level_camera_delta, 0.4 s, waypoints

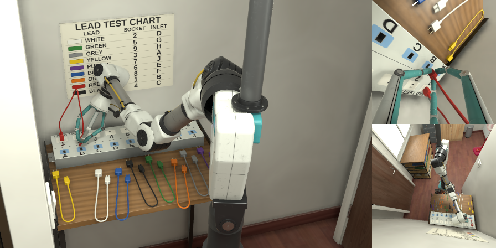R -370 1202 1666, -47 83 -31, -72 -56 -41, 10, tips 0 -13 198, 9 4 197, -10 5 198. Base. Camera 2116, 2 56 83, 100 -3 0

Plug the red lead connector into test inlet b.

R497503497512470482490t499517494i488491495m518485490 B500500500
